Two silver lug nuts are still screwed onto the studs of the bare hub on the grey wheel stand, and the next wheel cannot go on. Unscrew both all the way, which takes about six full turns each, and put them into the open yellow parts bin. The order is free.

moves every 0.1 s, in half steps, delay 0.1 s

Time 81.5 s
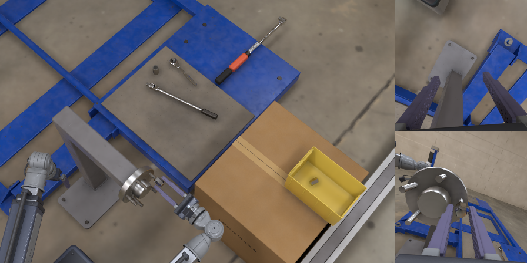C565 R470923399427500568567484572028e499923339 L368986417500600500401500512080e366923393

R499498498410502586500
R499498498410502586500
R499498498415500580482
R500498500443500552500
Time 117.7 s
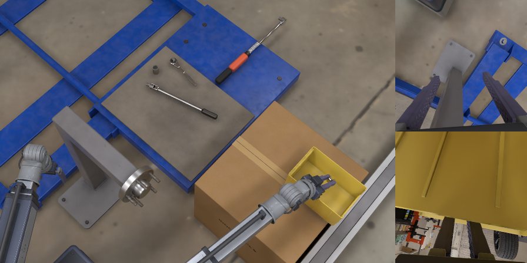C565 R622943407571557541444512582019e558907366 L368970418500600500401500512080e366907393

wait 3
R502496499
hold
hold
R499498498
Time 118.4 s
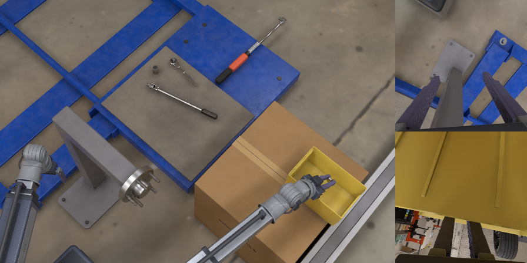C565 R622943407571557541444512582019e558907366 L369970418500600500401500512080e366907393

hold
R502506499498500504500
R506518501495500510500
R507536503488500519500
R506556506479496530500
R500562504474492533500
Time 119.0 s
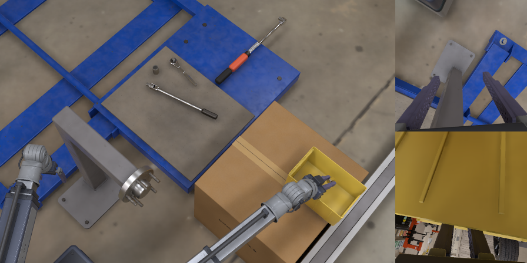C565 R623946407567563539443511581019e561907368 L369970418500600500401500512080e366907393

R493554504476490529500
R489536502482490521500
R491520501487492513500
R494508502
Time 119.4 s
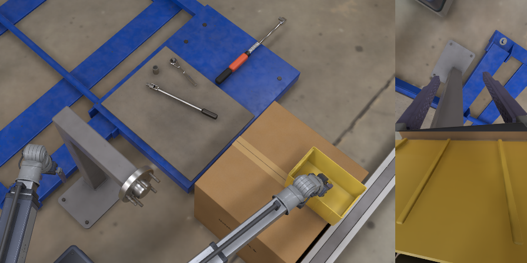C565 R623957408552580531436512576019e570907374 L369970418500600500401500512080e366907393

hold
hold
hold
R500498500500500500515
R500498500500500500511
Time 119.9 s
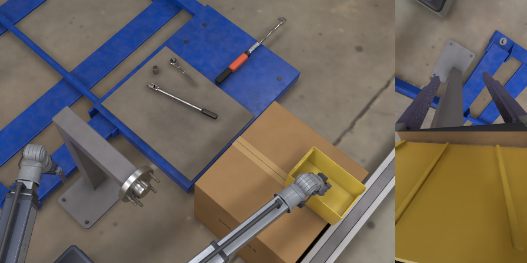C565 R622958408549582529434513574019e571907375 L369970418500600500401500512080e366907393

hold
hold
hold
hold
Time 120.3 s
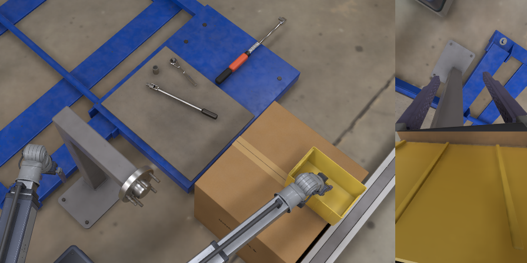C565 R622958409549582529434513574030e571907375 L369970418500600500401500512080e366907393

R502496499502500499500
R503490498504502495500
R510476496510504486500
R517458497518506477500
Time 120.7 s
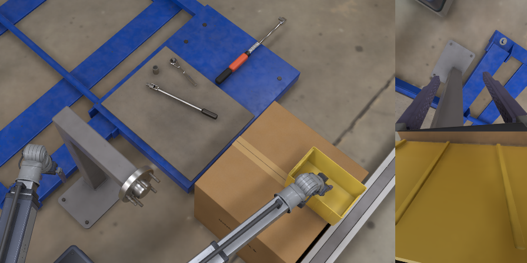C565 R622958408550581530435512575030e571907374 L369970418500600500401500512080e366907393

R518432495525506465500
R512404493531502452500
R495386492529494441530
R477378491523486438500
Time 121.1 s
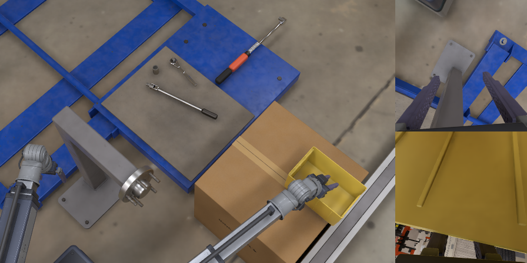C565 R625946408567563540440514579030e563907368 L369970418500600500401500512080e366907393

R453396482513484446500
R427426463506486461500
R409460446501492478500
R403484436496496490500
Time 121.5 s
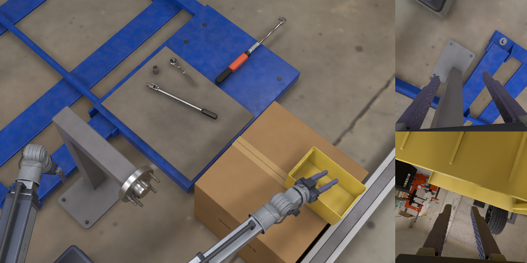C565 R617927404579532552440527575040e548907356 L369970418500600500401500512080e366907393

R405502432494500499500
R408512430493502504500
R413516430492502505500
R423516435492500505500
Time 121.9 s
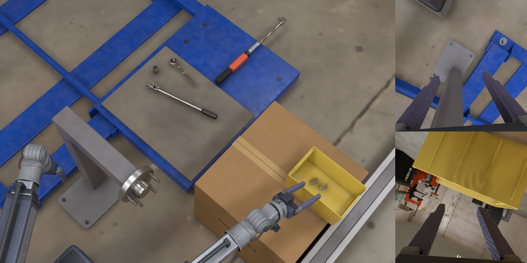C565 R598927390580531552440531574060e528907343 L368970418500600500401500512080e366907393

R440514446494500506500
R460510464496502505500
R478506481
hold
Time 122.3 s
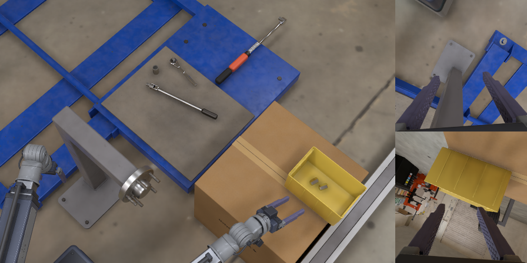C565 R585929379579536550440532573060e516907333 L368970417500600500401500512080e366907393

hold
hold
hold
hold
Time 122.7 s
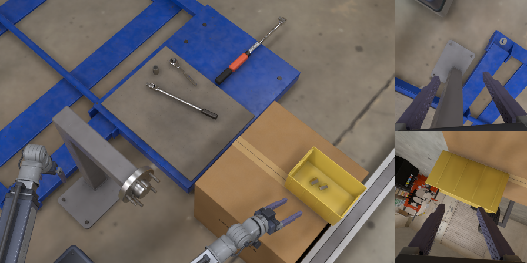C565 R584930379579537549440533573060e515907332 L368970418500600500401500512080e366907393

hold
hold
hold
hold
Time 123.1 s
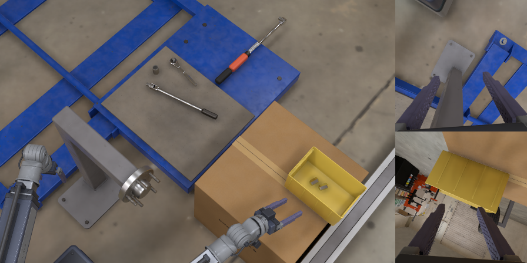C565 R584930379579537549440533573060e515907333 L368970418500600500401500512080e366907393

hold
hold
hold
hold
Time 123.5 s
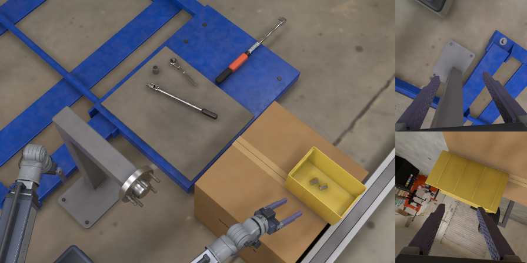C565 R584930379579537549440533573060e515907333 L368970418500600500401500512080e366907393

done
